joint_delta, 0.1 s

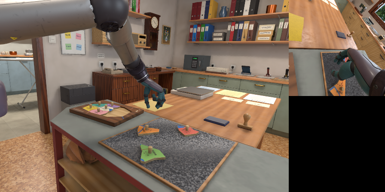R joints 48 79 67 80 -114 63 91, 675 -171 95, 1 1 -100, 69 -72 -1, 27, tips 15 26 125, 23 68 125, 6 68 125, -10 40 66, -21 39 59. Torso joints 694. Camera -14 -565 330, 82 53 -24, 55 -83 5

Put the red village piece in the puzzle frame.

R524509488444511480465499t500500500i500500500m500500501r500500499l500500500
